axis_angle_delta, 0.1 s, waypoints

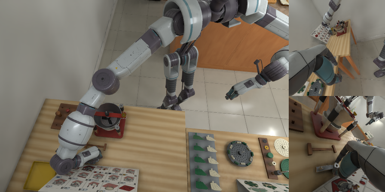R 377 -862 22, 20 8 -98, -23 97 3, 8, tips 21 38 153, 24 76 155, 9 56 79. L 414 24 225, -2 -2 -100, 2 100 -2, 23, tips 21 -28 153, 22 -88 154, 9 -54 93. Base. Camera 646 -708 1113, -44 23 -87, 42 91 3

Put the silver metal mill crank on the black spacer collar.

right position: 0.0 0.0 1.0; rotation: 0.12 0.67 -0.73 0.7; gripper: 0.0; thumb: 0.2 1.8 -0.5; index: 0.2 -1.8 -0.6; middle: 0.0 -0.1 0.0
left position: 0.0 0.0 0.0; gripper: 2.3; thumb: 0.0 -0.1 0.0; index: 0.0 0.0 0.0; middle: 0.0 0.0 -0.1
base: 0.0 0.0 0.0
